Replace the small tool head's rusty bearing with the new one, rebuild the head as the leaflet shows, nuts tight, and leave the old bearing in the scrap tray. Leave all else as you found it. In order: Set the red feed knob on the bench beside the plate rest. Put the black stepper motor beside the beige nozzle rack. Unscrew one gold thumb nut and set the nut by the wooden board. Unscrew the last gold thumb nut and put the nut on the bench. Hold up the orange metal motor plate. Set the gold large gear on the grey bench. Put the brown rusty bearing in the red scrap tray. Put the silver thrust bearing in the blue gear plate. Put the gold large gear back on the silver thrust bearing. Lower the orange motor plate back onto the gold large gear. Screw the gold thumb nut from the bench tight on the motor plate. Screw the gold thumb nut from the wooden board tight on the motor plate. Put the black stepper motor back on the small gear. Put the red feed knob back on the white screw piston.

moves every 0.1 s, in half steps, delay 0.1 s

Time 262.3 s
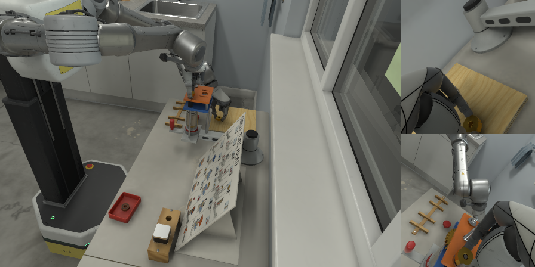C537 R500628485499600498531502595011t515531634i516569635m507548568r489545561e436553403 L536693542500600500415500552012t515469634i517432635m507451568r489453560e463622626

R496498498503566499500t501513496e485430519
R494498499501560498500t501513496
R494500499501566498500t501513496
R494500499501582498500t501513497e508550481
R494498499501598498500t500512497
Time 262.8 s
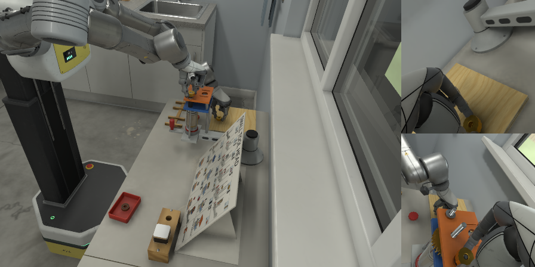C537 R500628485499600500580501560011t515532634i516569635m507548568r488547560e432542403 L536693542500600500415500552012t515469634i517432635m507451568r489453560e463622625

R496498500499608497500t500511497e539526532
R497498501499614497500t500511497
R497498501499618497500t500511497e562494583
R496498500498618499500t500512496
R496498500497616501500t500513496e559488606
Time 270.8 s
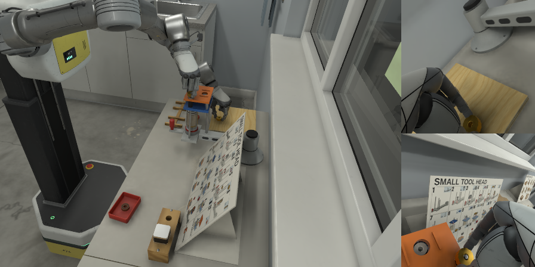C537 R500628485501600501534501406012t515531634i516570635m507548567r489546560e452544435 L536693542500600500415500552012t515469634i516432635m507451567r489453560e463622625

Rt500499500i501500500
R496498500499486502500t500499500i500500499
R496498500499464502500t500499500i500501500
R496500498500434500500t500497500i500502500
R497500496501408498500i500502500e469500427
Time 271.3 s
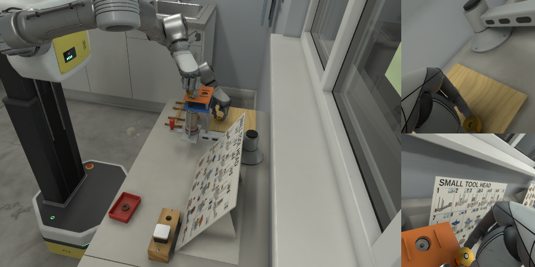C537 R500628485500600500548500412015t515529634i517573635m507548567r489546560e452544435 L536693542500600500415500552012t515469634i516432635m507451567r489453560e463622626

R497498496503390499500
R495498497502384501500m500499503r500499503e449512400
R496498498503382499500m500498507r500499506
R496498498503384499500m500498508r500499506e441514407
R497498496503384499500i499501500m500500507r500499506
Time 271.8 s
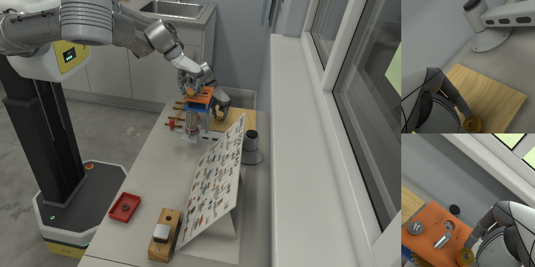C537 R500628485499600499600501492017t515527634i517574635m507547572r489545564e441545413 L536693542500600500415500552012t515469634i516432635m507451567r489453560e463622626

R497500496503382499500m499501506r500499505e455486456
R499498497504398500500m500500502r500499504e472458492
R498494499504426500500m500500502e490438524
R500494500504446500500m500500502
R501496498503454499500e508450545
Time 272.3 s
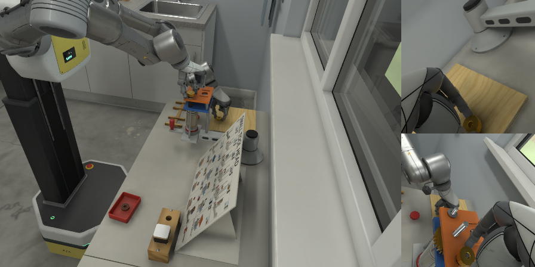C537 R499628485499600499571501570018t515527634i516575635m507546579r489544571e432538406 L536693542500600500415500552012t515469634i516432635m507451567r489453560e463622625

R503496499501456498500e512498516
R498498499500448500500
R494500499499434502500
R494500499499424502500
R496498500499414502500e541602504
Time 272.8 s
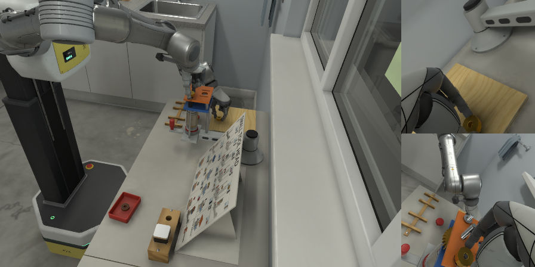C537 R500628485500600499529500596018t515527634i516575635m507547580r489544571e434542406 L536693542500600500415500552012t515469634i516432635m507451567r489453560e463622625

R495498502499398502500e557586537
R496498503501386503500
R496498503501382503500e572560586
R497500501498390504500 Lt501485496
R498498499497406501500
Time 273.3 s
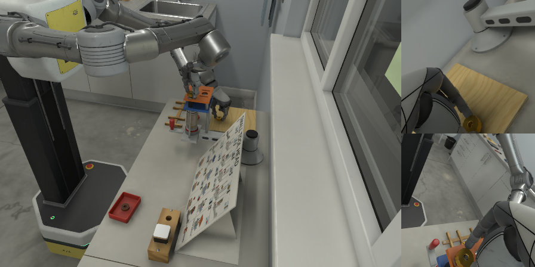C537 R500628485501600501440499580018t515527634i516575635m507547580r489544571e447563414 L536693542500600500415500552012t515469634i516432635m507451567r489453560e463622625

R496500498497434501500e535514566 Lt501485496
R496500495496468500500 Lt501485496
Lt501486496
R497498496497500501500 Lt501485496
Rt500502500i500497500 Lt501485496
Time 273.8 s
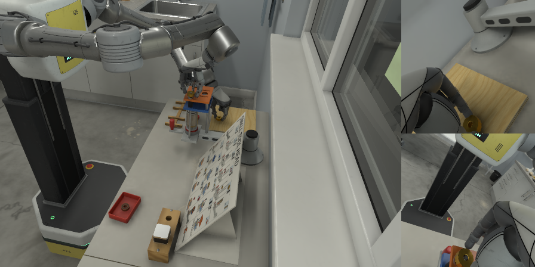C537 R500628485500600500414500551018t515527634i516575635m507547580r489544571e454565426 L536693542500600500415500552012t515469634i516432635m507451567r489453560e463622625

Rt500503500i500495500 Lt501485496
Rt500503500 Lt501485496
Rt500503501i500495500 Lt501485496
Rt500503500i500495500 Lt501485496
Rt500499500i500499500 Lt501485496
Rt500505498i501495498m500500499 Lt501485496
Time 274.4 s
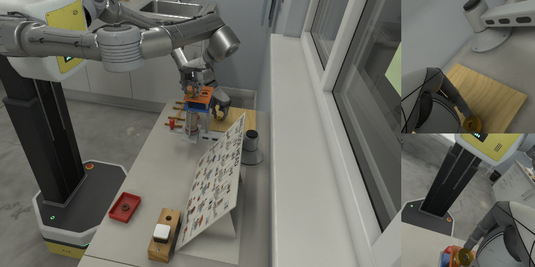C537 R500628485500600500414500551013t515530634i516570636m507547580r489544571e454565426 L536693542500600500415500552012t515469634i516432635m507451567r489453560e463622625

Rt501511497i502490496m500500497r500500497 Lt501485496
Rt501514497i502486496m500500496 Lt501485496
Rt501513497r500500497 Lt501485496
Rt501513497m500500497r500500497 Lt501485496
Rt501513496m500500497r500500497 Lt501485496
Rt501513496m500500497r500500497 Lt501485496
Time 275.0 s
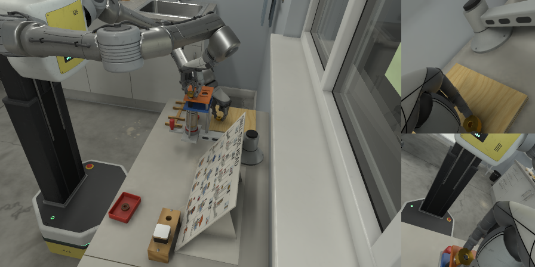C537 R500628485500600500414500552011t515531634i517569635m507547576r489544567e454565426 L536693542500600500415500552012t515469634i516432635m507451567r489453560e463622626

Rt501513496m500500497r500501497 Lt500485496
Rt501512497m500500497r500501497 Lt500485496
R496498498500512500500t501512497m500500497r500501497 Lt500485496
R496498498500534500500t501512497m500500497r500501498 Lt500485496
R496498498500564500500t501513497m500501497r500501498 Lt500485496
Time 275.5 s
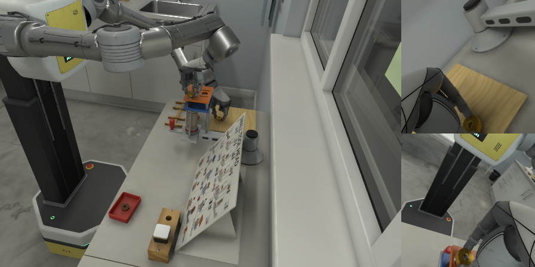C537 R500628485500600500416500554011t515531634i517569635m507547571r489545562e454565426 L536693542500600500415500552012t515469634i516432635m507451567r489453560e463622625

R496498498501592498500t501513497r500501499e457480427 Lt500485496
R497498496501610498500t501513496 Lt500485496
R497498496501616498500t501513496m500501499e438452424 Lt500485496
R497498496501612498500t501513497 Lt500485496
R496498498501602498500t501512497e449420468 Lt500485496
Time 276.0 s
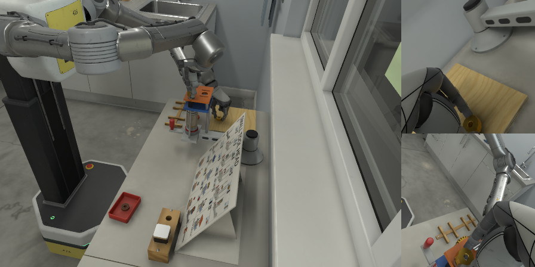C537 R500628485499600498480501598011t515531634i517569635m507548568r489546560e442558409 L536693542500600500415500552012t515469634i516432635m507451567r489453560e463622626

R496500498502592496500t501512497 Lt500485496
R496498498502576496500t501512497e474398527 Lt500485496
R497498496502558496500t501512497 Lt500485496i502514496
R497498496501548498500t501512497e491436534 Lt500485496
R494498499500546500500t501512497 Lt500485496
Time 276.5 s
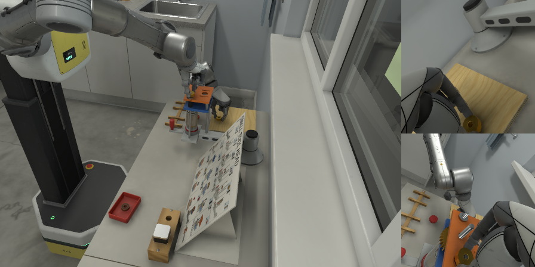C537 R500628485499600499552501585012t515531634i517569635m507549567r489546560e433534410 L536693542500600500415500552012t515469634i516432635m507451567r489453560e463622626

R494500499500546500500t501512497 Lt500486496
R495502497501566498500t501512497 Lt500486496
R495500497501592498500t501512497e513570471 Lt500486496
R496498498502610496500t500511497 Lt500486496
R497498501499616497500t500511497e547516548 Lt500486496
